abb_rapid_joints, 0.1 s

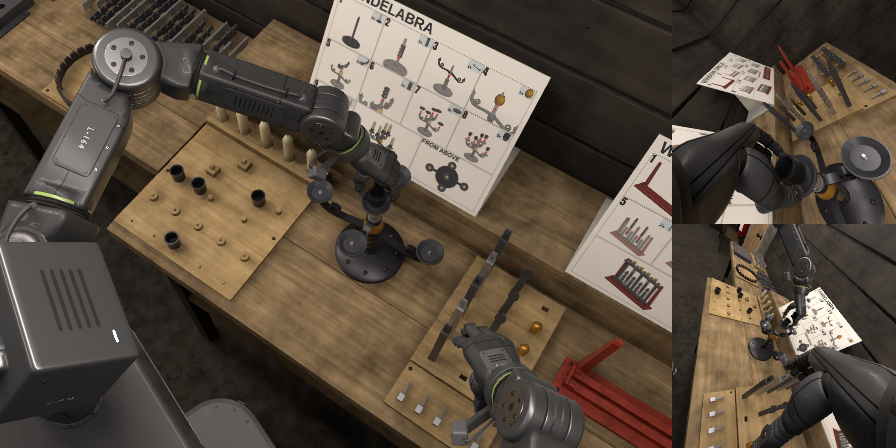R joints -40 118 44 110 130 -51 -35, 471 -225 325, 0 0 -100, 44 90 0, 81, tips 13 -10 103, 18 89 104, 3 89 105, -11 90 102, -24 88 86. L joints 107 39 -117 91 107 -38 -7, 584 116 225, -1 2 -100, -63 78 2, 22, tips 14 -16 104, 13 -65 106, 6 -37 56, -8 -33 50, -18 -33 45. Torso joints 785. Base. Camera 188 -290 1190, 28 37 -89, 80 -59 1
T_ROB_R: MoveAbsJ [-40.1,117.6,44.0,109.9,129.8,-51.1,-34.6], vmax, fine, tool0;
T_ROB_R: g_MoveTo 80.6;
T_ROB_R: Set_thumb [12.5,-10.3,103.3];
T_ROB_R: Set_index [17.7,89.0,104.3];
T_ROB_R: Set_middle [3.3,89.5,105.3];
T_ROB_R: Set_ring [-10.5,89.9,102.2];
T_ROB_R: Set_little [-23.7,87.9,85.8];
T_ROB_L: MoveAbsJ [107.0,38.8,-117.3,90.8,107.1,-37.8,-6.6], vmax, fine, tool0;
T_ROB_L: g_MoveTo 21.9;
T_ROB_L: Set_thumb [13.6,-16.2,104.5];
T_ROB_L: Set_index [12.9,-64.8,105.5];
T_ROB_L: Set_middle [5.6,-36.6,55.8];
T_ROB_L: Set_ring [-7.8,-33.1,49.7];
T_ROB_L: Set_little [-18.0,-33.2,44.5];
Set_torso [785.0];
Set_base [0.0,0.0,0.0];

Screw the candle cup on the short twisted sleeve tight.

T_ROB_R: MoveAbsJ [-40.3,117.6,43.9,109.9,129.7,-50.9,-34.6], vmax, fine, tool0;
T_ROB_L: MoveAbsJ [114.8,35.4,-126.6,99.8,78.1,-37.6,49.4], vmax, fine, tool0;
T_ROB_L: g_MoveTo 22.8;
T_ROB_L: Set_thumb [13.8,-14.5,104.4];
T_ROB_L: Set_index [12.9,-63.8,105.5];
T_ROB_L: Set_middle [5.6,-36.6,60.8];
T_ROB_L: Set_ring [-7.8,-33.1,53.7];
T_ROB_L: Set_little [-17.9,-32.9,47.7];
Set_base [0.0,-0.1,0.0];
